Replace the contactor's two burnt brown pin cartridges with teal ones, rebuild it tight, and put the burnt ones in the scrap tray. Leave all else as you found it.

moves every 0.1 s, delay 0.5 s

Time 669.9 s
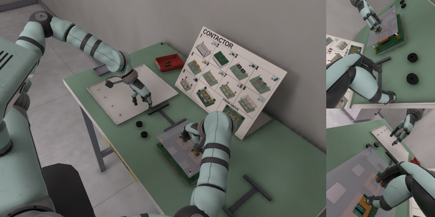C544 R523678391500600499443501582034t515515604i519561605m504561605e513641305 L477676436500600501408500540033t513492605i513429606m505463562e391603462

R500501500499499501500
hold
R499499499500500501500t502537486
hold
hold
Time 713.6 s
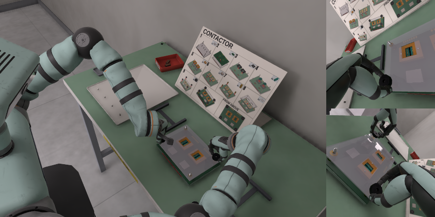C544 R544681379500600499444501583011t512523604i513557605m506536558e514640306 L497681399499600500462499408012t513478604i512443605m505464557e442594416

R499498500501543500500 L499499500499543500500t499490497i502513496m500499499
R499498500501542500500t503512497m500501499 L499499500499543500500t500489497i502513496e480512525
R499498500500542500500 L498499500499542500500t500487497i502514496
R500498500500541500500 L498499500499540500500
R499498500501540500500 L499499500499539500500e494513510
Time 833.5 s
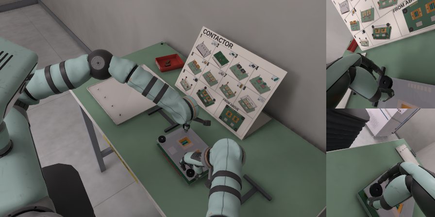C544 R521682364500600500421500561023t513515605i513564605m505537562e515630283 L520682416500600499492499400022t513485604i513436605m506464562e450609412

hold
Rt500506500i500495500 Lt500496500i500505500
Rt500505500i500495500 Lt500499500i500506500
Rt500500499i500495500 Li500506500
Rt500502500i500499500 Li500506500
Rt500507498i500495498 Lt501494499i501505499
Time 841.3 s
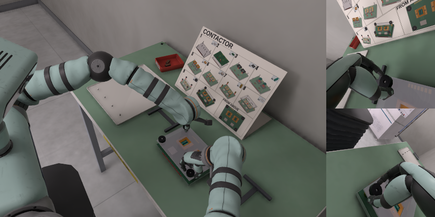C544 R521682364500600499419500559017t513519605i513560606m506536562e515630285 L520682416499600499495499400018t513482605i513439605m505463562e450609409

Ri502487496 Lt500497500i499500500
Rm500500497 Lt500492499i500504499m500500499
Rm500500497 Lt501491498i501507498m500500497
R499498500500502500500 L498499500500501500500t500493499i501506499
R499498500500510500500m500500497 L498499500500510500500t500493499i501507499m500500497
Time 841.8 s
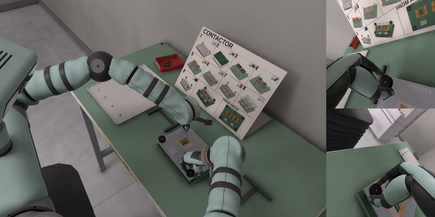C544 R520682364500600499419500559013t513521604i513556605m506537562e515630285 L520682416499600499495499400017t513483605i513444605m505463562e450609409

R498498500500520499500t500511497i501489497 L498499500500520500500m500500497
R498498500500531499500t501511497m500500497 L498499501500531500500t500492498i501508498
R499498500500539500500t502510498i501491498 L499498500500539500500t500491498i501509497m500500497
R499498500500542500500t503511497i501489497m500501498e494482479 L499498500499542500500t500490498i501510497
R499499499500542500500t503513497i501488496e494477485 L498499500499542500500t500489498i502512497m500500498
R499499499500542500500i501487496m500501499 L498499500499542499500t500488497i502513496m500500498
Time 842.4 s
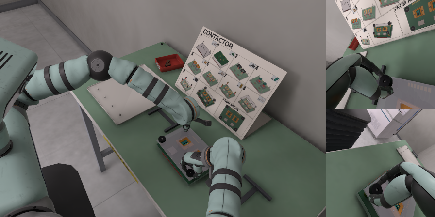C544 R521682364499600499423500564012t513522604i513556605m506537557e515629284 L520682416499600500489500401014t513481605i513444605m505463559e450608410

R499498499500542499500 L499499499499543499500t500487497i502515496e482511534
R498498499500543499500 L499498499499543500500i503515495m500499498e483514530
R498499499500543500500 L498498499499543500500i503514496e485519527
R499498499501543499500 L498499499499543500500
R499498499501543499500 L498498499499542499500
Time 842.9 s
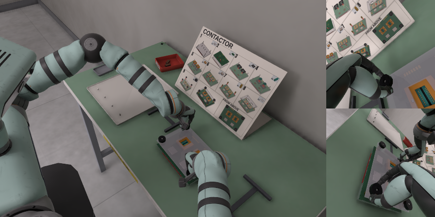C544 R521682364499600499492501600012t512522604i513556605m506538553e512618271 L520682416499600501422499438013t513479605i512444605m505463555e439605431

R499498499500543499500 L498498499499542499500
R499498499499543499500 L498499499499543500500
R499498499499543499500 L498499499500543500500
R499498499499541499500 L497499499500541499500t503489497
R499498499499533499500 L497499499500533500500
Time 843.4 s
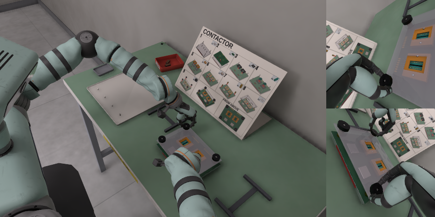C544 R520682364498600500561501579012t512523604i513556605m506538553e512615274 L520682415499600501400499507013t511478604i513444606m505462553e432612443

R499498499499523499500 L498499499500523500500
R499498499499512499500t501511497i501490497 L497499499500512500500
Rt501507499i501494499
Rt501505499i501495499
Rt501507499m500500501
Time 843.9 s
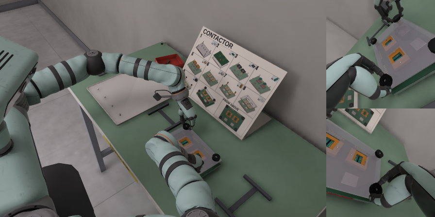C544 R520682364499600502599501511012t513522604i513556605m506538553e513611292 L521682415501600501436500577013t511478604i514444606m505462553e435632443

Rt501506499 L498498499500500500500t504489497i501515495
hold
Rm500499501
hold
L498498499500500500500
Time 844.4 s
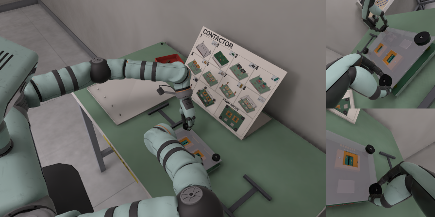C544 R520682363500600501599500489013t513521605i513556605m506538553e512608299 L520682415501600499454501589013t511478604i514444606m505462553e439634438

hold
hold
hold
Rt500506499i500495499 Li502513496
Rt500503499i500498499 Lt502494499i501506499
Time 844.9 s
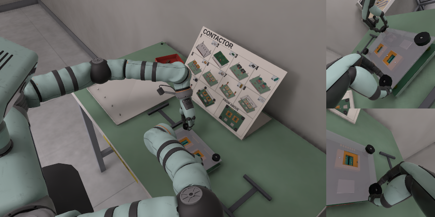C544 R520682363500600501599500489013t513521605i513556605m506537554e512608299 L520682414501600499455502589013t512479604i512445605m505462553e439635438

Rt500499500i501500500 Lt500501500i500499500
Ri500501500
Rt500498500i500502500 Lt500502500i500499500
Rt500498500i500502500 Lt500502500i500498500
Rt500496500i500503500 Lt500503500i500497500
Rt500495500i500504500m500500503 Lt501504500i500494500m500501504
Rt500497500i500504500m500500505 Lt501503500m500502506
Rm500500505 Lm500501506
Rm500500505 Lm500500505
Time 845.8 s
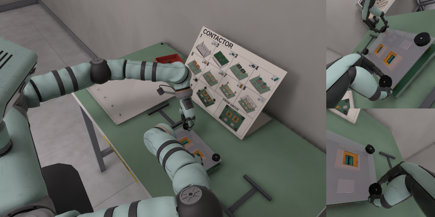C544 R520682363500600501599500489016t513519605i513558605m506537554e512608299 L520682414501600498455502589016t512481604i512443605m505462553e439635438

R499498500500494500500 L498498500502493500500m500499504
R499498500500484500500 L498498501502483500500
R499498500500473500500 L498498500501473500500
R498499499500464500500 L498498499500464500500m500500501
R498499499500459500500 L498498499500459499500e487472512
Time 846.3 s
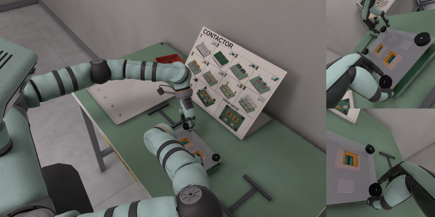C544 R520682363500600501599500489022t513515605i513563605m506537559e512608299 L520682414500600499455502589022t512485604i512437605m505464559e439635437

R499499499501457500500 L498499499500458499500e495462502
R499498499501457500500 L498498499499458500500
R499499499501457501500 L499498500499458500500
R500499500500457501500 L500497501500457500500
R500499500501458500500 L500498500500457500500
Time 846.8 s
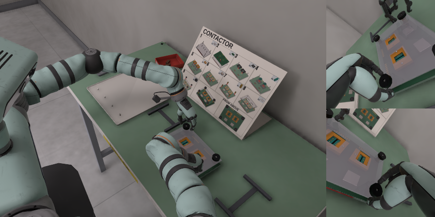C544 R520682364499600499594501535022t513515605i513563605m506537562e513613288 L520682415500600501419499558023t512485604i512436605m505463562e432630445

R500498500501458501500 L499498500500457500500
R500497501501458501500 L499498500501457500500
R499498501501457500500 L499498500501457500500
R498498501501457500500 L498499500501457500500e522498460
R498498501501457501500 L498499500501457501500
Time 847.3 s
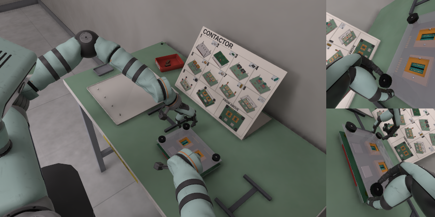C544 R520683363500600498538502593022t513515605i513563605m506537562e512617272 L520682415499600500402499481023t512485604i512436605m505463562e433609441

R499498501500457501500e506516529 L499498499500457501500
R498497501500464500500e504508530 L499497498500463501500
R496498501500474500500e503506524 L496499498500473501500
R497499500499484500500 L496500498500484500500
hold
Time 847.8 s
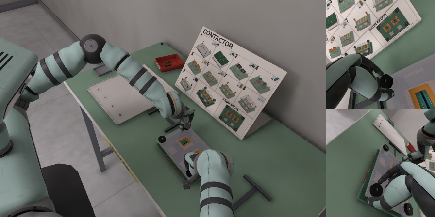C544 R521682364500600500451500587022t513515605i513563605m506537562e514627276 L520682416500600500454500411023t512485604i512436605m505463562e445604419

hold
R498499500500500499500
R498498500
hold
hold
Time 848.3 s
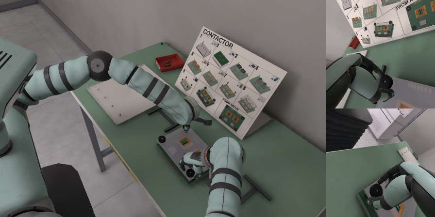C544 R520682364499600500419500559022t513515605i513563605m506537562e515629285 L520682416500600499496499400023t512485604i512436605m505463562e450609409

Rt500504500i500497500 Lt500497500i500504500
Rt500506500i500495500 Lt500495500i500505500
Li500505500
Rt500505500i500496500 Lt500496500i500505500
Rt500499500i500496500 Lt500496500i500505500
Rt500499500i500496500 Li500505500
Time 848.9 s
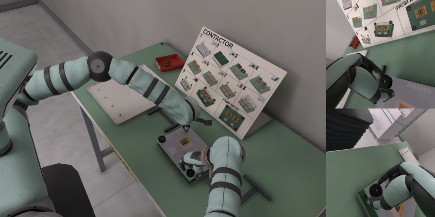C544 R520682364500600500419500559021t513516605i513563605m506537562e515629285 L520682416500600499495499400022t512485604i512437605m505463562e450609409

Rt500504499i500497499 Lt500501500i500502500
Rt501510498i501494498m500500498 Lt501495499i501506498m500500499
Rt500508499i500495499m500500497 Lt501490498i502510497m500500497
Lt501486497i502513496
R499498500500502500500m500500497 L498498500500502500500m500500497
R499499501500511500500i501494498 L498498500500511500500t501486496i502513496m500500497
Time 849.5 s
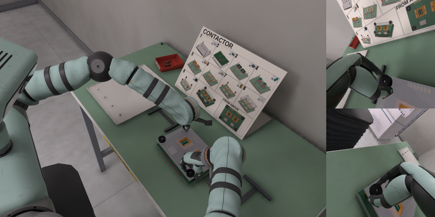C544 R520682364500600500419500559016t513519605i513557606m506537562e515629285 L520682416500600499495499400014t512480605i512444606m505463562e450609409

R499499501500522500500t500507498i501493498m500500497 L499498501500521500500
R498498500500532500500t501508498i501492498 L499498501500531500500m500500497
R498498500500539500500t501507499i500494499m500500497 L499498501500539500500
R499499500500542500500t502507498i501493498e494481480 L498498500500542500500
R499499500500543499500t502509498i501491498 L498498500499543499500t501487497m500500498
R499498499500542499500t502510498i501490498m500501498 L499498500499543499500
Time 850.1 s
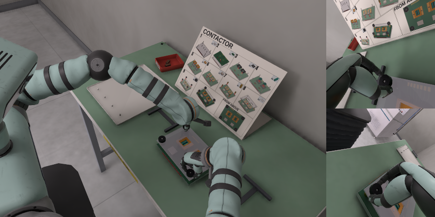C544 R521682364500600499427500568013t512521605i513557605m506537558e515628281 L520682415499600499483499401012t513478604i513445605m506463558e449607412

R498498499500542500500t502511497i501489497 L498498500499543500500
R498499499500542500500t502512497i501487496 L498498500499543500500m500499498
R498499499500542500500i502487496 L498498500499543499500
R499498500501543499500 L498499500500542499500
R499498500500543499500i502488497 L499499500500542500500
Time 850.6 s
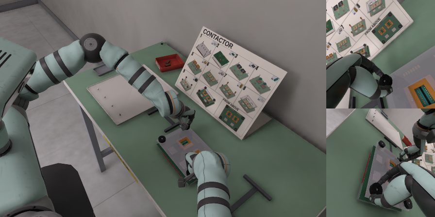C544 R521682364500600499486501599012t512522604i513556605m506537554e512620272 L520682415499600501426500433012t513478604i513445605m506463555e441604427

R499498499500543499500 L499499500499543500500
R500498500499543499500 L498499500498543500500
R499499500499543499500e501488544 L498499500499543500500
R499499499499541499500 L499499499500541499500
R499498499498532499500 L498498499500532499500
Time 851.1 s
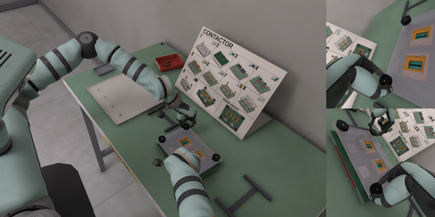C544 R521682364498600500562501578012t512523604i513556605m506538553e512614274 L520682415500600502400499509012t514477604i513444605m506462553e432613443

R499498499498522500500 L498498499500521500500
R499498499499511500500 L498499499500510500500
Rt503508498i501493498
Rt502505499i500496499
Rt502505499m500500501 L498498500501500500500
